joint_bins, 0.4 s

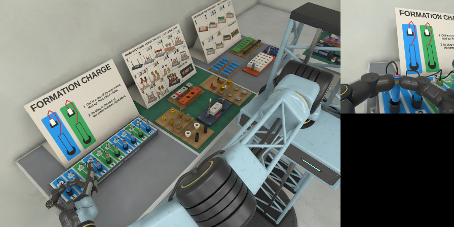R joints -11 81 -32 81 115 -67 62, 730 -403 101, -14 -99 0, -99 14 0, 6, tips 0 -16 158, 30 100 174, 0 13 160, -30 100 174. Torso joints 579. Base. Camera 779 184 915, -48 -52 -70, -74 67 1

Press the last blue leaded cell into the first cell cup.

128 129 128 127 128 128 128 0 128 128 128 128 128 128 128 128 128 128 128 128 128 128 128 128
